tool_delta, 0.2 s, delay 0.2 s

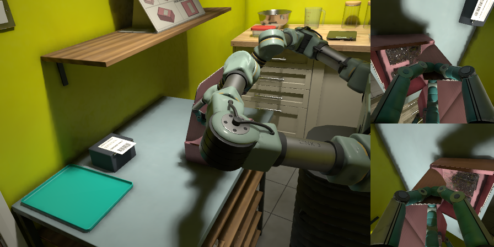R 132 441 1020, -57 81 18, 29 40 -87, 1, tips 0 -9 145, 6 1 146, -9 4 146. L 24 441 832, -44 80 40, -90 -39 -19, 2, tips 0 12 144, 7 1 144, -7 -3 146. Base. Camera 1413, -4 48 88, 100 8 0

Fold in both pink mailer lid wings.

R507510504505495498499t500506497i488496493m512494493 L506492504494496501498t500497499i490500495m513507492 B500500500
